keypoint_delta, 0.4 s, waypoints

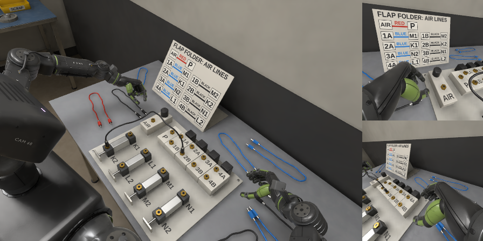R 254 668 376, -60 73 33, 47 -1 88, 60, tips 15 10 125, 21 84 125, 4 85 125, -12 85 122, -28 87 110. L -149 718 832, 45 74 -50, -75 1 -66, 11, tips 15 -28 124, 16 -65 125, 7 -44 74, -10 -40 66, -21 -39 60. Base. Camera 826, 4 71 70, 100 -6 0

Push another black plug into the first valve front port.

R500500500498500496502500504t500500500i500500500m500500500r500500500 L474551512500499500505499507t500500500i500500500m499500500r500500500l500500500
